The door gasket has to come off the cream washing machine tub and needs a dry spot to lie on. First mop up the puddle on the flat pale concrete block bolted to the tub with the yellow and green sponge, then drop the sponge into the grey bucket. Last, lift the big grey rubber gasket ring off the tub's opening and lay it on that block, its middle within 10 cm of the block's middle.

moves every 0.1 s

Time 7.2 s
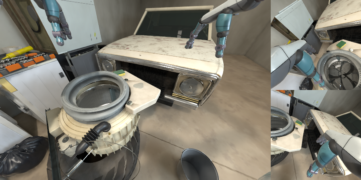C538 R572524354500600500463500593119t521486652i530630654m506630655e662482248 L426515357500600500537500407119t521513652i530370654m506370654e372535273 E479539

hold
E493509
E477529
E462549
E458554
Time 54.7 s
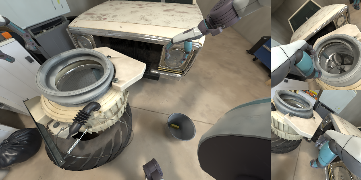C552 R558574373501600500415501553062t522517654i530600655m506599655e624445289 L386545335496600509467507406061t521483653i530401654m506401655e351551214 E468552

R464472508500488501500 L496508498500506501500
R462474507500487501500e491499509 L496508498500506501500
R462477506500487501500e501507512 L495508498500506500500
R463479506500488501500e504511515 L495508498501506500500
R463482506500488501500e504514518 L496508498501506500500
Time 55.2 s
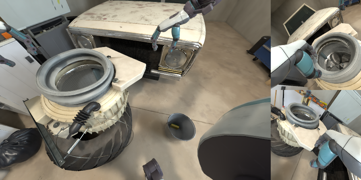C552 R538561376501600500405501532062t522517654i530600655m506599655e619445294 L384550333496599510456508410061t521483653i530401654m506401655e351554211 E468552

R462485505500488501500e499513521 L497509498500506500500
R462489505500488501500e493510523 L496509498500506501500
R463492505500488501500e488508525 L495509498500505501500
R463496505500487500500e485509527 L495508497500505500500
R463499504501487500500e484511527 L496508497500506500500
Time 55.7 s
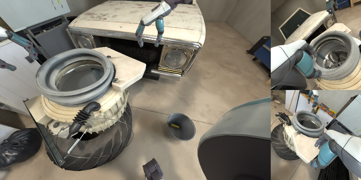C552 R517556379501600500400501509062t522517654i530600655m506599655e613449307 L381554332497599511447508416061t521483653i530401654m506401655e351556210 E468552

R463501503502486500500e489516528 L496509498501506500500
R462500502502486500500e489517528 L496509498501506500500
R462500502502485500500e483513527 L496508498500506501500
R461501501503485500500e477510525 L495508497500506501500
R460501500503485500500e479515526 L495508497500506500500
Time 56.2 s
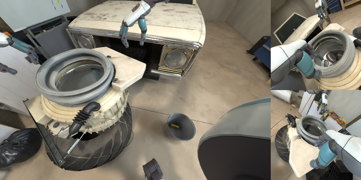C552 R497556380502600505402503482062t522517654i530600655m506599655e603456321 L379559331497599512437508422061t521483653i530401654m506401655e351559208 E468552

R459502499502486500500e479518527 L495509497500506500500
R459503500502486501500e478521529 L496508498500506500500
R459503500502485500500e475519527 L496508498501506501500
R459504499502485500500e473521527 L496509498501506501500
R457505498502486500500e473525527 L495509497500506500500
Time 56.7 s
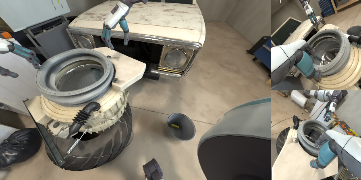C552 R474558379501600509411505455062t522517654i530600655m506599655e589465336 L377563330497599514429508430061t521483653i530401654m506401655e352561207 E468552

R457506497502486500500e471526526 L495508498500506500500
R458507497502486500500e469528525 L496508498500506500500
R460508497502486500500e471529523 L496508498500505500500
R465508497502488500500e471525519 L496507498500504501500
R472506498502491500500e478519513 L497505499500504501500
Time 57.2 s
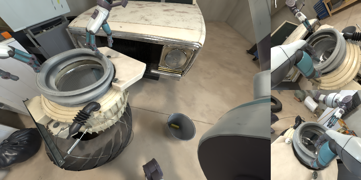C552 R453562378500599513424508435062t522517654i530600655m506599655e573479348 L375567328498599514422507437061t521483653i530401654m506401655e352562207 E468552

R480505498502494500500e485517510 L499503499500503500500
R490503499501497501500 L500501499
R497501500500499501500
hold
R501500499
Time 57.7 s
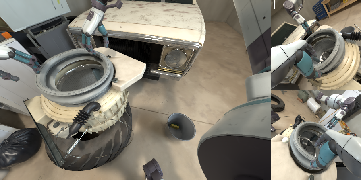C552 R449563378499599514427509432062t522517654i530600655m506599655e568484351 L375568328498599514421508439061t521483653i530401654m506401655e352563207 E468552

L499501500
R500502500 L500502500
R500503501 L500503501
R500504500 L500504501
R500505500 L501506501500501500500
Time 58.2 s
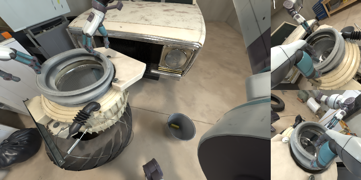C552 R449564377498599514427508432062t522517654i530600655m506599655e568484351 L375569329498599514421507439061t521483653i530401654m506401655e352563207 E468552

R500505500 L501506501
R500505501 L501506501
R500505501 L501506501
R500506500 L501506500
R500505500 L501505501
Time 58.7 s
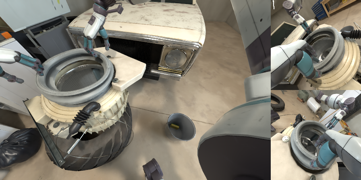C552 R449567378499599514427508432062t522517654i530600655m506599655e568485352 L375573329498599514421507439061t521483653i530401654m506401655e353565207 E468552

R500505500 L500505501500501500500
R500505500 L501506501
R500505500 L501506501e500501497
R500505501 L501506501e499499497
R500505501 L500505501
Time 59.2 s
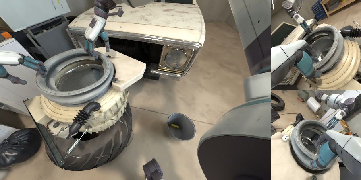C552 R450570378499599514427509432062t522517654i530600655m506599655e568486352 L375576330499599514420507440061t521483653i530401654m506401655e353565207 E468552

R500505500500501500500 L500505501
R500505500 L500505501501501500500
R500505500 L500506500
R500505500 L501506501
R500506500 L501505501
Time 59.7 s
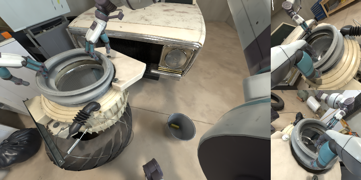C552 R449572378499599514426509433062t522517654i530600655m506599655e567487353 L376579330499599515420508441061t521483653i530401654m506401655e353567206 E468552

R500506501 L501506501
R500505501 L500506501
R500505500 L501506501500501500500
R500505500 L501506501
R500505500 L501506501
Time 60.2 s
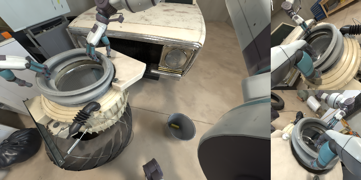C552 R449575378499599514426509433062t522517654i530600655m506599655e567488353 L376582331499599515419508442061t521483653i530401654m506401655e354568206 E468552

R500506500 L500505501
R500506500 L500505501
R500505501 L501505500
R500503501 L501504500
R500502500e502503501 L500502500
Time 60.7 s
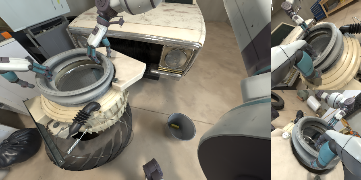C552 R449578378499599514426509433062t522517654i530600655m506599655e567489354 L376584331499599515419508442061t521483653i530401654m506401655e354569206 E468552

Re502503501 L500501500500501500500
hold
hold
Ri500499500m500498500 Lt500499500i500501500m500502499
Rt500504500i500495500m500495500 Lt500495500i500504500m500505499
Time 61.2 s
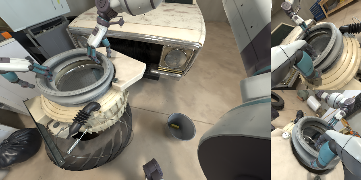C552 R449578378499599514426509433061t522517654i530599655m506598655e567490354 L376584331499599515419508442060t521483653i530401654m506402654e354570206 E468552

Rt500505500m500494500 Li500505500m500505500
Ri500495500m500495500 Lt500495500i500505500m500504500
Rt500504500i500494500m500494500 Lt500496500i500505500m500504500
Rt500504500i500494500m500494500 Li500505500m500505500
Rt500504500i500494500m500494500 Lt500497500i500505500m500505500
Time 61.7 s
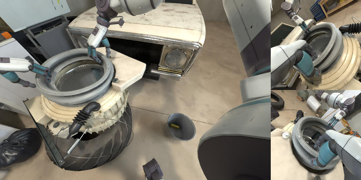C552 R449578378499599514426509433045t522523654i530590655m506589655e567490354 L376584331499599515419508442046t521476653i530409654m506409654e354570206 E468552

Rt500505500i500494500m500494500 Lt500496500i500504500m500505500
Rt500505500i500494500m500494500 Lt500496500i500504500m500505500
Rt499506500i500494500m500494500 Lt500496500i500504500m500505500
Rt499506500i500494500m500494500 Lt500496500i500504500m500505500
Rt500506500i500494500m500494500 Lt500496500i500504500m500505500
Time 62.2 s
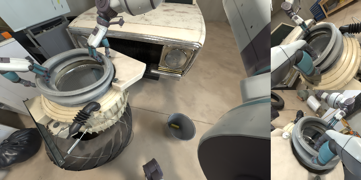C552 R449578378499599514426508433028t521531654i530581655m506579655e567490354 L376584331499599515419508442034t522471653i530416654m506416655e354570206 E468552

Rt500506500i500494500m500494500 Lt500496500i500504500m500505500
Rt500506500i500494500m500494500 Lt500496500i500504500m500506500
Rt500507499i500493499m500493499 Lt500496500i500505500m500506499
Rt500508499i500492499m500497499 Lt500495500i500505500m500507499
Rt500506498i500495498m500496498 Li500506500m500503499
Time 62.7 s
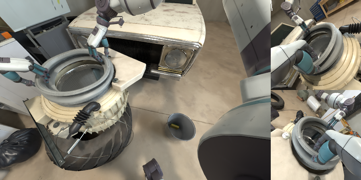C552 R449578378498599514426508433022t521535654i530577656m505577656e567490354 L377584331499599515419508443025t522465653i530420655m506419656e354570206 E468552

Rt501517495i500488496m501492496 L499500500t500496500i500507500
Rt502527491i499481493m501488495 Lt500495500i500503500
Rt503532489i499477492m501486494 Lt500494500i500503499
Lt500496499i500508498m500503499
Lt501485496i500516496m500507498
